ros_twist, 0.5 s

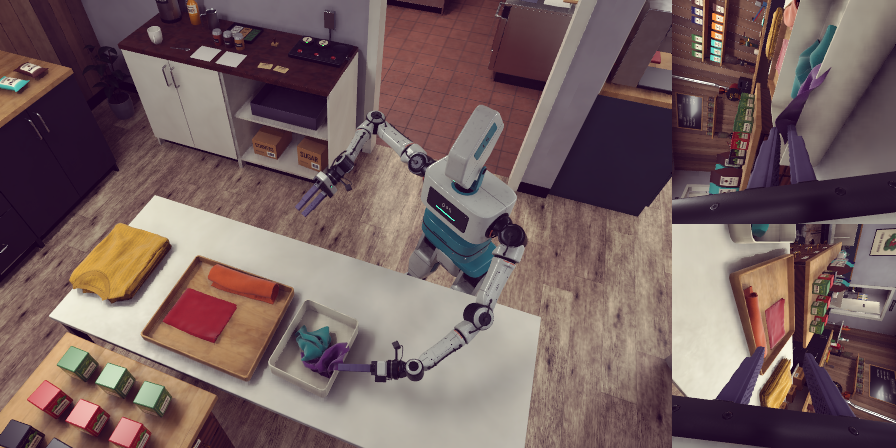R 551 -398 295, 90 8 -42, 42 4 91, 57. L 769 168 101, 70 -68 -22, -41 -12 -91, 12. Base. Camera 1179 700 1721, -38 -52 -77, -80 59 -1

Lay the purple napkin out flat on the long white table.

right_twist: {linear: {x: 0.000, y: 0.000, z: 0.000}, angular: {x: 0.00, y: 0.00, z: 0.00}}
right_gripper: {position: 0.057}
left_twist: {linear: {x: -0.012, y: -0.006, z: -0.015}, angular: {x: 0.00, y: 0.00, z: 0.00}}
left_gripper: {position: 0.001}
cmd_vel: {linear: {x: 0.000, y: 0.000}, angular: {z: 0.000}}
